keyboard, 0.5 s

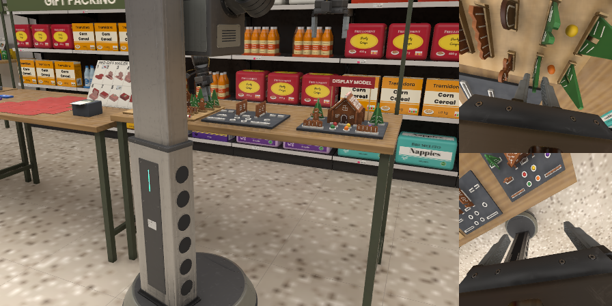R 366 37 1540, 0 100 0, 76 0 -65, 110. L -113 366 2059, 19 98 -9, 42 0 91, 24. Base. Camera 1285, 0 31 95, 100 0 0

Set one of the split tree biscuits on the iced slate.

L> x24
